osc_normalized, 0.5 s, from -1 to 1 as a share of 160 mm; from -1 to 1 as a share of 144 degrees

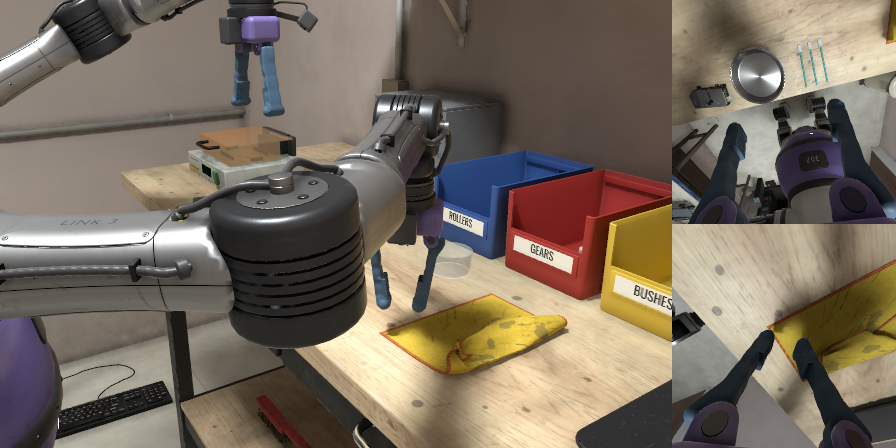R 552 -277 54, 0 0 -100, 74 -68 0, 26. L 513 33 253, 0 0 -100, 0 -100 0, 100. Camera 133 -799 391, 50 80 -34, 85 -53 -1

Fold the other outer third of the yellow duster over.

[-0.008, 0.008, -0.251, -0.001, 0.000, -0.010, 0.61, 0.000, -0.001, 0.000, 0.000, 0.000, 0.000, -1.00]
